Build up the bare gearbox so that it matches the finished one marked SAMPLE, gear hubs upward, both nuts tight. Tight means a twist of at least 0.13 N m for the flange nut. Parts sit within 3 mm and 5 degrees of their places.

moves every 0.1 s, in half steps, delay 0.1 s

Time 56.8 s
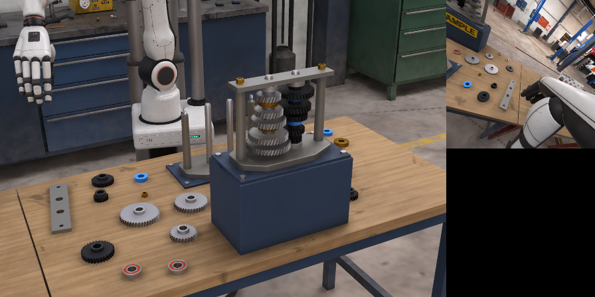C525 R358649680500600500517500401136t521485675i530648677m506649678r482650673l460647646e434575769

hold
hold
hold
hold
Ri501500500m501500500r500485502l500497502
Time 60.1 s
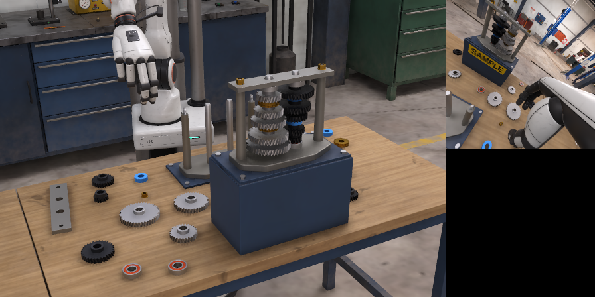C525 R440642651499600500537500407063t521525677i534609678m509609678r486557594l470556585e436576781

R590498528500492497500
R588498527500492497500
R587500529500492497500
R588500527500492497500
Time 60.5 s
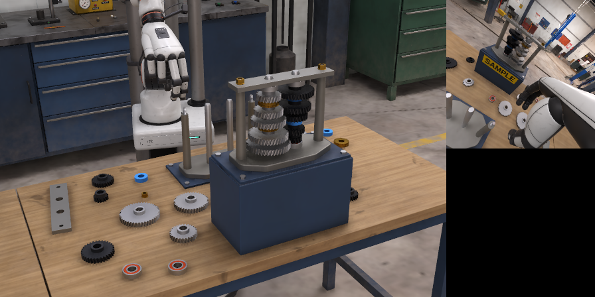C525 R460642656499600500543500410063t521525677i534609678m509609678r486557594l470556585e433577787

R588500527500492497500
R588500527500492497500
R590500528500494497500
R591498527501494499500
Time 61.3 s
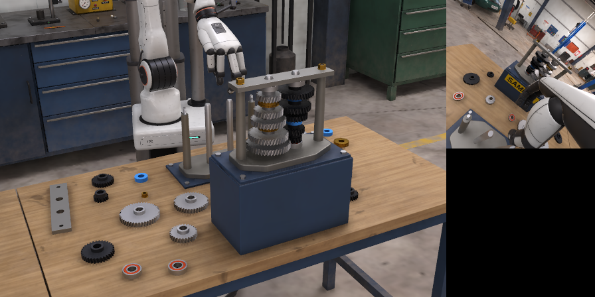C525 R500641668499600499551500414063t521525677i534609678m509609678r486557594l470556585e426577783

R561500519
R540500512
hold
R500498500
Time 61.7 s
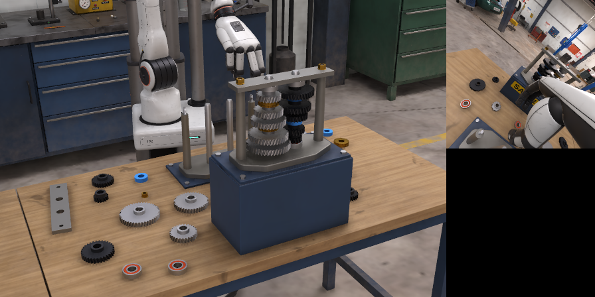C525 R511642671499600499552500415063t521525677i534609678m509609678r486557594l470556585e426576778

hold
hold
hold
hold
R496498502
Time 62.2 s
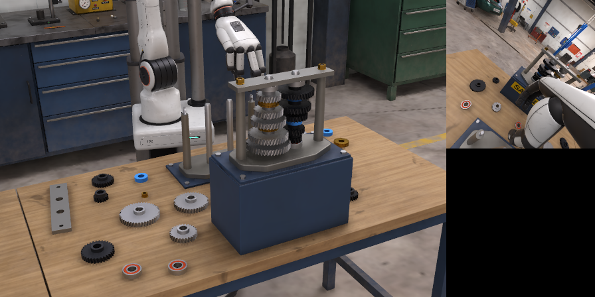C525 R511642671500600500552499415063t521525677i534609678m509609678r486557594l470556585e426576778

hold
hold
hold
R523500507500498500500
R552502514
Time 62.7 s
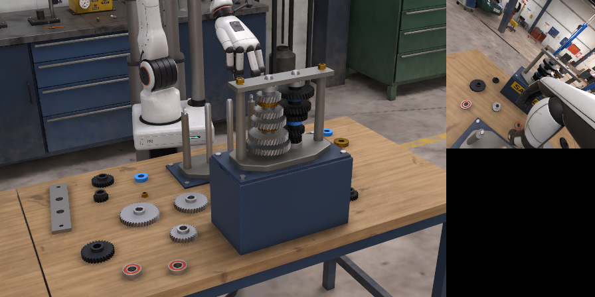C525 R511641671500600499552499415063t521525677i534609678m509609678r486557594l470556585e426576779

R573504520500498500500
R584504523500496500500
R588504524501494499500
R588508524500494497500
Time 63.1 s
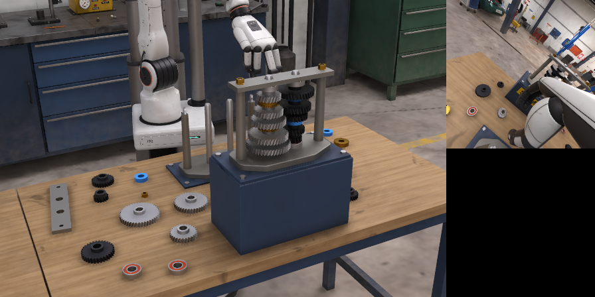C525 R526642675499600500554500416063t521525677i534609678m509609678r486557594l470556585e430576772

R588518524500494497500
R584530523500494497500
R572546521500496497500
R562560520500496497500
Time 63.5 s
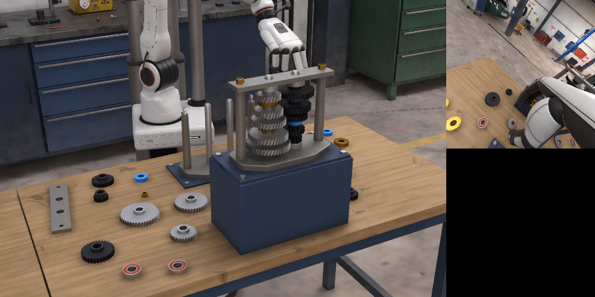C525 R546646680499600500558500418063t521525677i534609678m509609678r486557594l470556585e439576765

R548574515500494497500
R530584508
R514590505501496496500
R503594503500496497500
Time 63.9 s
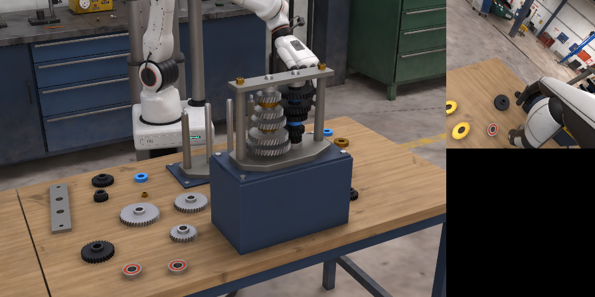C525 R557662683499600500560500420063t521525677i534609678m509609678r486557594l470556585e448577760

R497594500
R497594500
R497590500
R497588500
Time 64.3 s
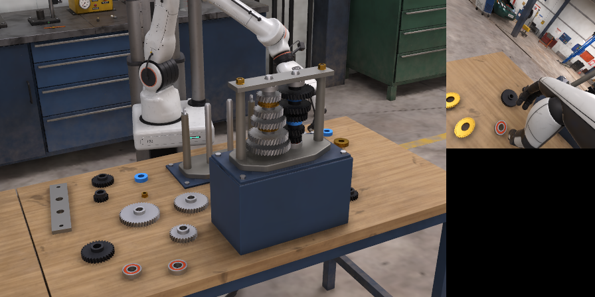C525 R558683684500600500562500421063t521525677i534609678m509609678r486557594l470556585e453578757

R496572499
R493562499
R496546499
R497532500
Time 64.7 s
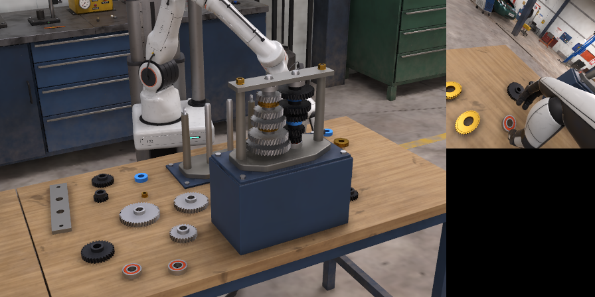C525 R558700684500600500562500421063t521525677i534609678m509609678r486557594l470556585e459581753

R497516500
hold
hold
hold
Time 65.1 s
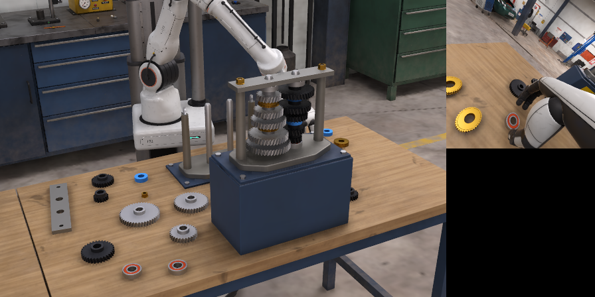C525 R558705684500600500561500421063t521525677i534609678m509609678r486557594l470556585e461582752

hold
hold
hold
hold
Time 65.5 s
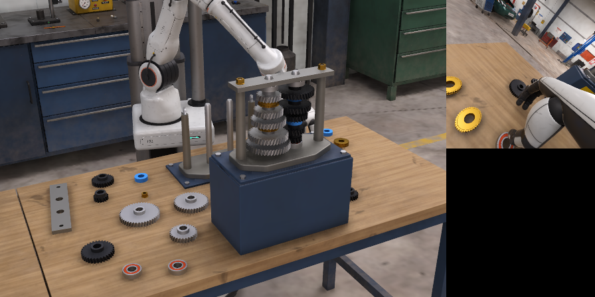C525 R558704684500600500561500421063t521525677i534609678m509609678r486557594l470556585e461582752

hold
R487496512
R475494526500504500500
R464494538500506500500
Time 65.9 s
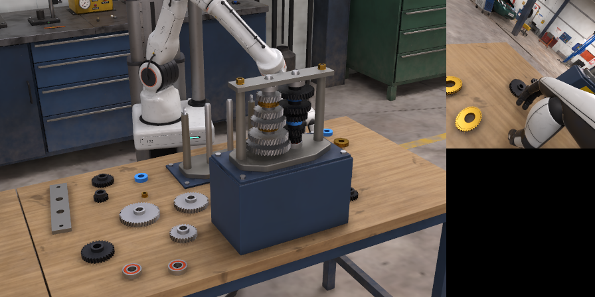C525 R557704684500600500561500421063t521525677i534609678m509609678r486557594l470556585e460581752

R457494545500508500500
R455494548500508500500
R453496547501508501500
R460504539501508501500
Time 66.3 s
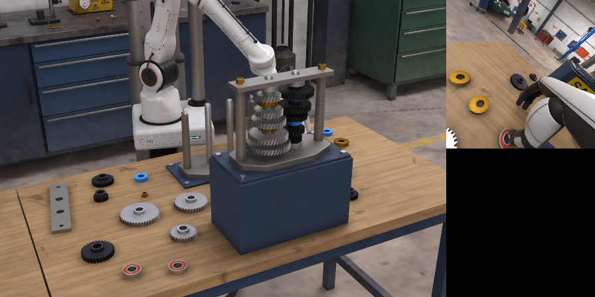C525 R549703694501600499557499418063t521525677i534609678m509609678r486557594l470556585e452578759

R471512530501506501500
R483518519
R492518509501502501500
R496512502
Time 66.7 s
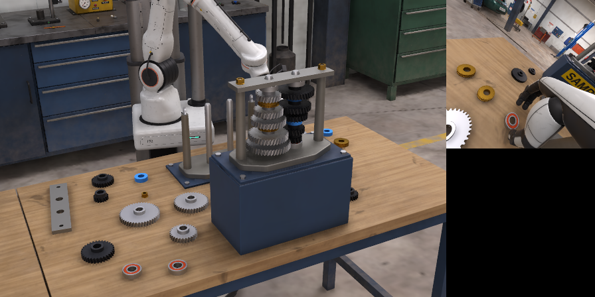C525 R542705700501600499553499415063t521525677i534609678m509609678r486557594l470556585e448577762

hold
hold
hold
R499502501
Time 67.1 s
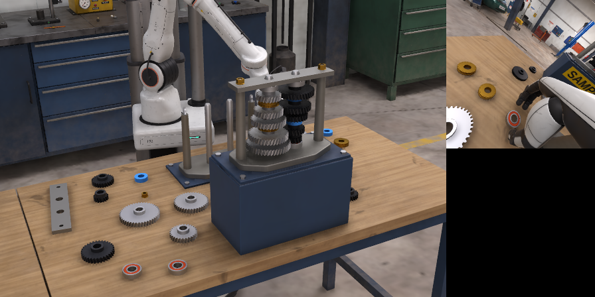C525 R542707701501600500553500415063t521525677i534609678m509609678r486557594l470556585e449577762

R500506500
R500510500
R500510500
R500510500
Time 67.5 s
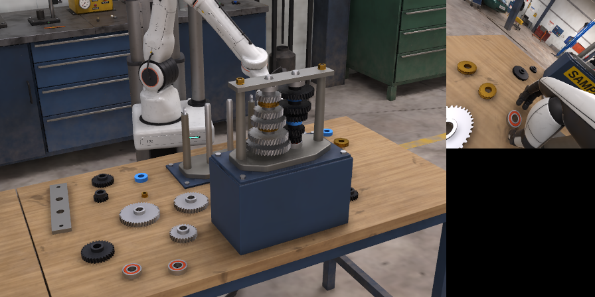C525 R542708701500600500553500415063t521525677i534609678m509609678r486557594l470556585e450577761

R497508500
R497506500
R497504500
R499504499
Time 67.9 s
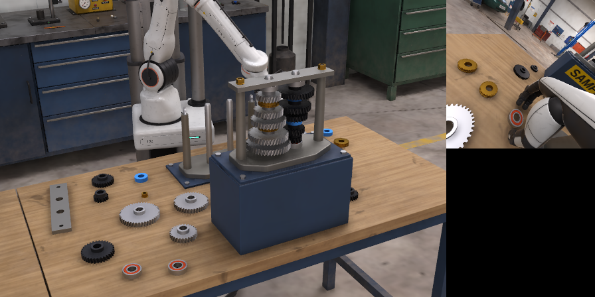C525 R542710701500600500553500415063t521525677i534609678m509609678r486557594l470556585e451578760

hold
hold
R499500501
hold
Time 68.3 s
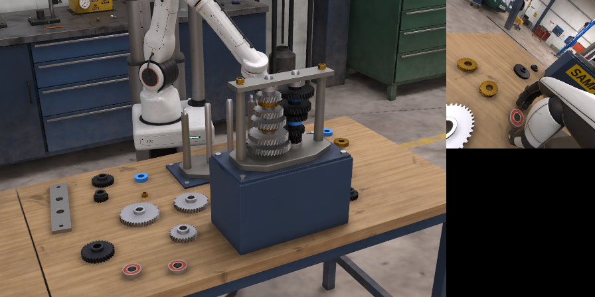C525 R542711700500600500553500415063t521525677i534609678m509609678r486557594l470556585e452578760

R497502500
hold
R499502499
hold
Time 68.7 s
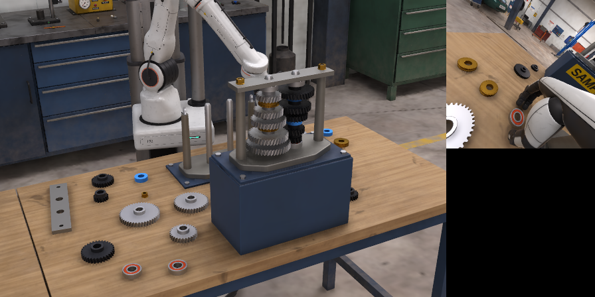C525 R542712701500600500553500415063t521525677i534609678m509609678r486557594l470556585e452578760

R500500500
R499500501
R499502501
hold
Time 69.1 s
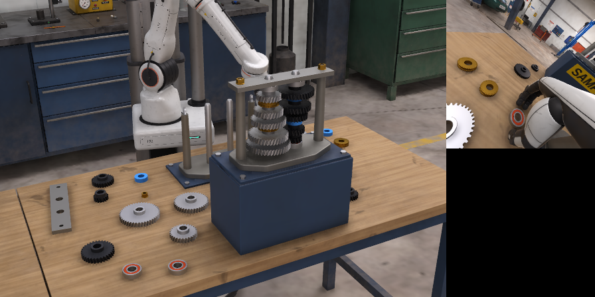C525 R542712700500600500553500415063t521525677i534609678m509609678r486557594l470556585e452578760

R497498500
Rt501499500
hold
hold
hold
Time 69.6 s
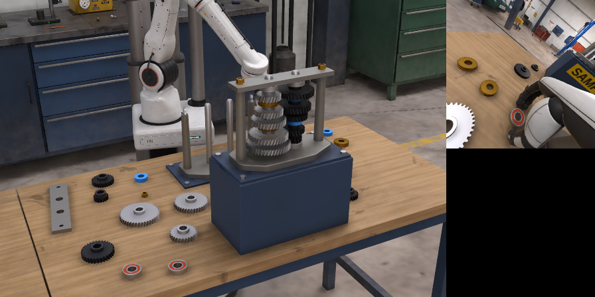C525 R542712700500600500553500415064t522524677i534609678m509609678r486557594l470556585e452578760

hold
Rt500501500i500499500m500499500
R500498503t500506500i500494500m500494500
Rt500512500i500488500m500488500
Rt500512500i500488500m500488500
Rt500509500i500494500m500495500
Rt500498500i500496500
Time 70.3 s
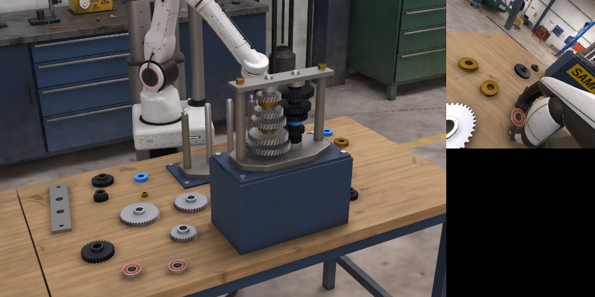C525 R543712701500600500553500415042t522534677i534598678m509598678r486557594l470556585e452578760

Rt500511497i499494498m500494497r500500498l501500498
Rt502524493i498488496m500487495r500500496l501500496
Rt502528492i498488496m500487495r500500496
Rt503529492i498487497m500486496r500500496l501501496
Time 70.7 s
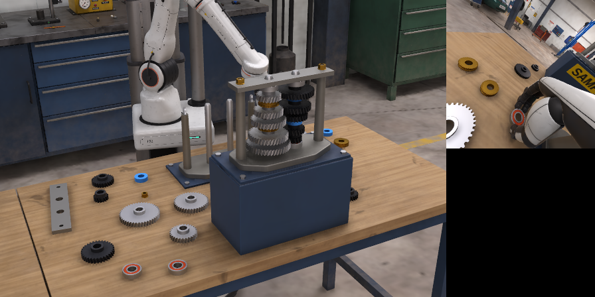C525 R543712701500600500553500415038t522536676i534595677m509597677r486557592l470556583e452578760

Rr500500496l501501496
Rt502528492r500501496
Rt502524493i499488497m499488496r500501496l500501497
R500496500t501516496i499492498m499491497r500501496l500501497
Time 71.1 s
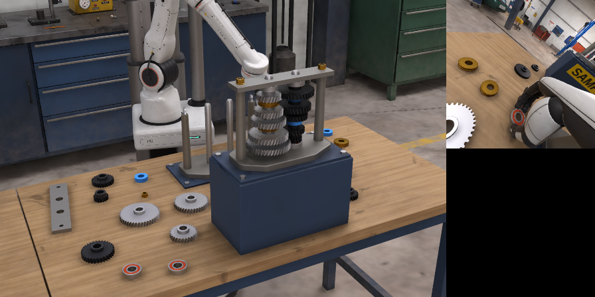C525 R543712701500600500553500415037t522537676i534595678m509597678r486557586l470557578e452578760

R499484501t501514496i499493498m500492497r500501496l500501497
R499468501t501514497r499501496l500501497
R499448499t501516496r499501497
R499434499t501520495i499492498m499491497r499502498l500501498
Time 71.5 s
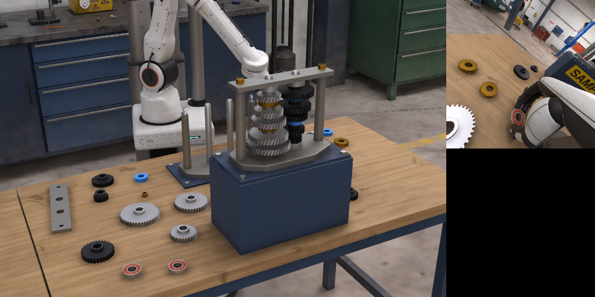C525 R543709701501600500553499415038t522536676i534595678m509596677r486558581l469558574e450577761

R499420499t502523494i499490498m499489497l500501499
R500412500501500501500t502524493i498489497m499489496r500502499
R500404500t502525493i498488497m500487496
R501404501
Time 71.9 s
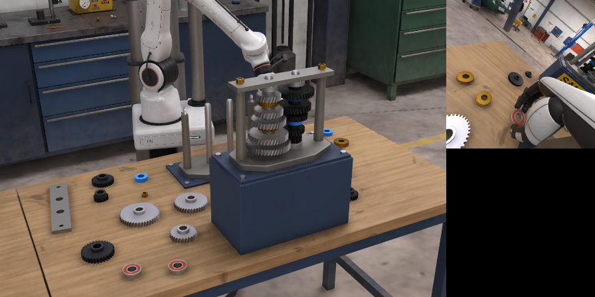C525 R543693701501600500553499415037t522537676i534595678m508597678r486560579l469560572e441576765

R503406503t502524494
R503408503
R503406503
R501406501t502523494m500488496
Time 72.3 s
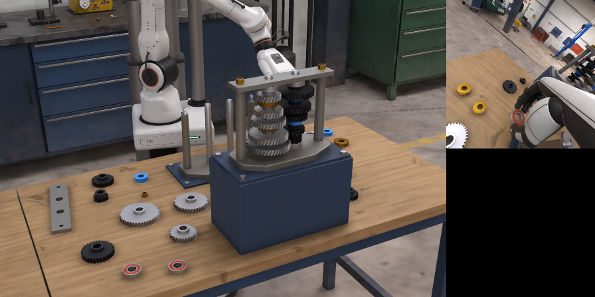C525 R543672701501600500552500415037t522537676i534595678m509596678r486561579l469560572e433576769

R496408499500492500500t502522494i499489497
R486414495501484501500
R467430486501478501500t501521495
R452454479500478500500i498490498
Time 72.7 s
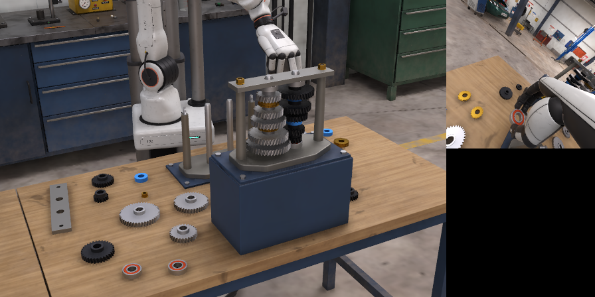C525 R543653701500600500557500418037t522537676i534594678m509596678r486561579l469560572e428576772

R443476474501478499500
R442490475501478499500
R443498474500480500500t502520495m499489496
R443498474499480501500i499491498m499490497
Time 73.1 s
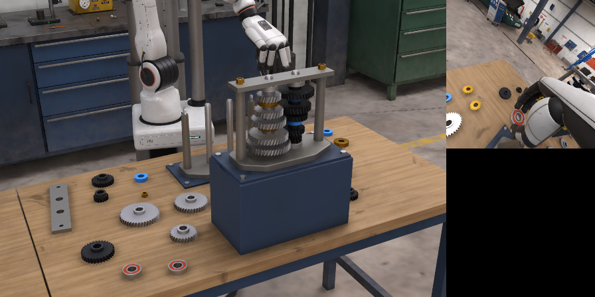C525 R532647696501600501571500429037t522536676i534594678m509596678r486561579l469560572e422577778

R443498474499478501500t502519496
R440500474500478500500m500490497
R439498473500478500500
R437498471501480501500t501518496i498492498m500491497
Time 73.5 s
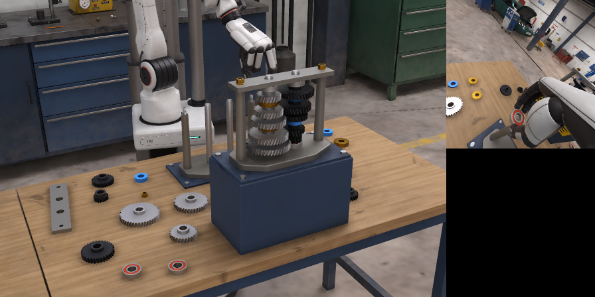C525 R519647690501600500582499442038t522536676i534594678m508596678r486561579l469560572e421578783

R436502470500480503500t501517496
R434506471499482501500t501516496
R443514477501486501500m500492497
R455520482501490501500i499493498
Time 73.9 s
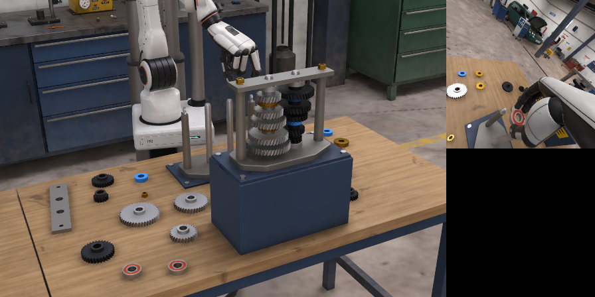C525 R506647684501600500589499455038t522536676i533595678m509596678r486561579l469560572e425578786

R472524489
R487522497i499492498
R494514500500500503500t501517496m500491497
Rt501518496
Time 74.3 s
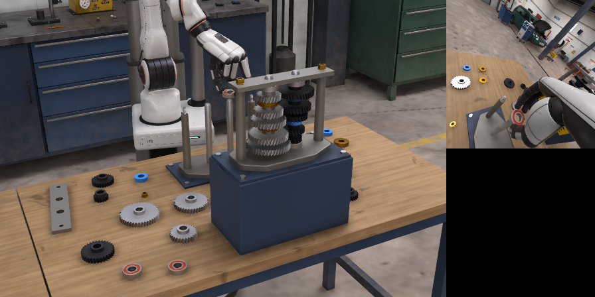C525 R499652681501600501591499459038t522536676i533595678m509596678r486561579l469560572e427577785

hold
hold
R497500500
R497504500497498500500
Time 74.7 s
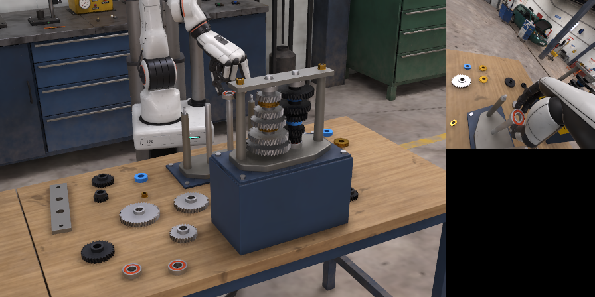C525 R499653681500600501591500459038t522536676i534595678m509596678r486561579l469560572e427577785

R497508503
R497508503
R497506500
R499506499
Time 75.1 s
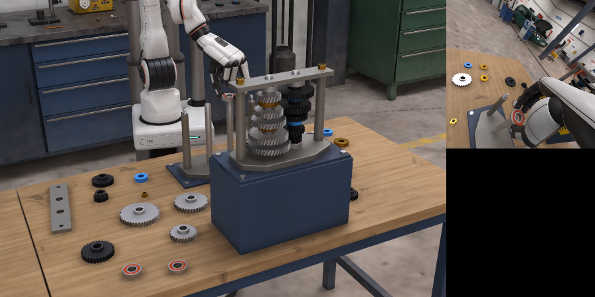C525 R499655682500600500592500460038t522536676i534595678m509596678r486561579l469560572e427577785

R500506500
R499506501
R497506500
R497506500
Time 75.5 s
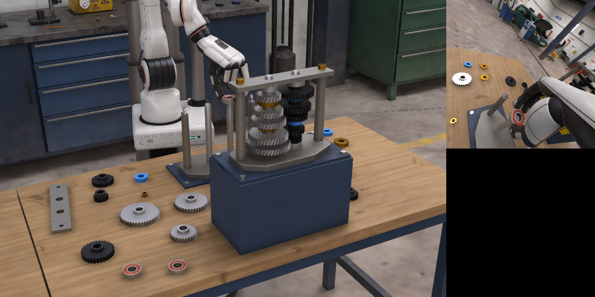C525 R499657682500600500592500460038t522536676i534595678m509596678r486561579l469560572e427577785

R497506500
R497506500
R499506499
R499506499
